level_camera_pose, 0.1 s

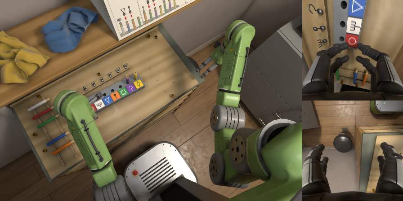R 361 819 411, 0 100 0, -83 0 -56, 126, tips 18 -74 147, 18 74 147, -18 74 147, -18 -74 147. L -207 810 174, -8 99 14, 61 16 -78, 17, tips 18 17 147, 18 -16 147, -18 -16 147, -18 17 146. Base. Camera 894, 8 96 27, 100 -8 0
R590705353500600500417500444126t500500500i500500500m500500500r500500500 L448702293492599514561516422017t500500500i500500500m500500500r500500500 B500500500

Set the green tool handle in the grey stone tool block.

L437705287472596499557516419017
